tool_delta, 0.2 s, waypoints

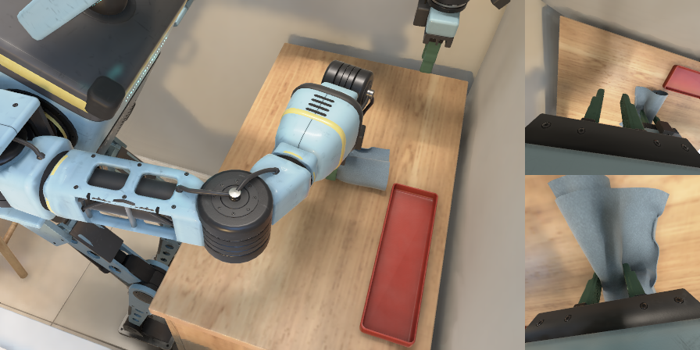R 134 754 601, 0 100 0, 28 0 96, 36. L 306 599 730, 0 100 0, -28 0 -96, 30. Base. Camera 771, -1 79 61, 100 1 0

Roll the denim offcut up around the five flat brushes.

R500500495500500500497 L500500500500500500501
